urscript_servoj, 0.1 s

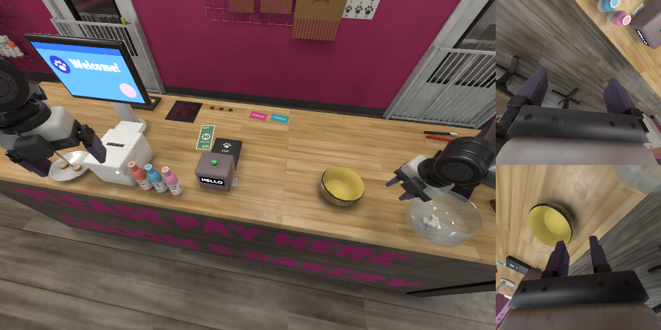R joints 50 100 -61 122 84 -67 101, 358 -515 189, 20 -2 -98, -95 -25 -19, 36. L joints 88 36 -63 85 86 -115 48, 581 230 356, 0 0 -100, 0 -100 0, 94. Torso joints 353. Camera 230 -24 674, 56 -19 -80, -32 -95 0
servoj([0.8673, 1.7525, -1.0635, 2.1269, 1.4623, -1.1721, 1.7583]) # right
rq_move(157) # right
servoj([1.5306, 0.6219, -1.1015, 1.4883, 1.4965, -2.0120, 0.8426]) # left
rq_move(0) # left
set_torso([0.353])

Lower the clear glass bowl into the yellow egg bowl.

servoj([0.8843, 1.8844, -1.1022, 2.1247, 1.5284, -1.0796, 1.4765]) # right
rq_move(146) # right
